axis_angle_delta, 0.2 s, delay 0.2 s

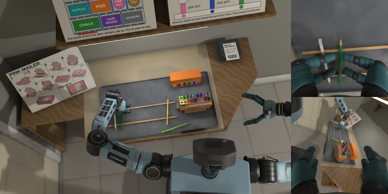R 356 -180 318, 15 88 -45, 87 10 49, 112, tips 19 -66 131, 19 66 131, -19 66 131, -19 -66 131. L 432 471 31, 0 0 -100, 8 -100 0, 13, tips 19 13 109, 19 -15 109, -19 -15 109, -19 16 109. Base. Camera -169 115 1729, 38 12 -92, 6 -99 -10

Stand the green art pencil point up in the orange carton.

right position: 0.0 0.0 0.0; index: 0.0 0.0 0.0; middle: 0.0 0.0 0.0; ring: 0.0 0.0 -0.1
left position: -0.1 -0.2 -0.7; gripper: 0.7; thumb: 0.0 -0.3 -0.1; index: 0.0 0.4 -0.2; middle: 0.0 0.4 -0.2; ring: 0.0 -0.5 -0.2
base: 0.0 0.0 0.0
